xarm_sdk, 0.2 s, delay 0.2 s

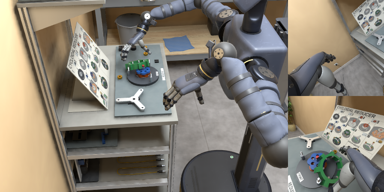R 498 -353 89, -15 41 -90, 88 46 7, 96, tips 15 -30 112, 21 124 112, 4 124 114, -13 124 110, -29 120 90. L 340 301 335, 0 0 -100, -100 0 0, 96, tips 15 12 123, 21 -106 124, 4 -106 125, -13 -107 122, -28 -104 102. Base. Camera 481 1111 1053, -1 -76 -65, -100 3 -2
right.set_servo_cartesian([497.6, -353.1, 88.5, 175.7, -25.6, 119.6])
right.set_gripper_position(850)
right.move_thumb(15.1, -30.1, 112.5)
right.move_index(20.7, 123.6, 112.3)
right.move_middle(4.1, 123.6, 113.7)
right.move_ring(-12.7, 124.4, 110.1)
right.move_little(-29.3, 119.8, 89.7)
left.set_servo_cartesian([339.9, 300.6, 335.4, 180.0, 0.0, -90.0])
left.set_gripper_position(850)
left.move_thumb(15.1, 12.0, 123.1)
left.move_index(21.1, -105.7, 124.2)
left.move_middle(4.0, -106.2, 125.3)
left.move_ring(-12.5, -106.9, 121.6)
left.move_little(-28.1, -104.4, 102.2)
base.move(0.0, 0.0, 0.0)

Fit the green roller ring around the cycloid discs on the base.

right.set_servo_cartesian([496.7, -350.8, 81.9, 175.6, -25.3, 119.9])
right.move_thumb(15.5, -30.0, 112.3)
right.move_middle(4.2, 123.6, 114.0)
right.move_ring(-12.6, 124.4, 110.1)
right.move_little(-29.2, 119.9, 89.6)
left.set_servo_cartesian([339.8, 300.7, 335.4, 180.0, 0.0, -90.0])
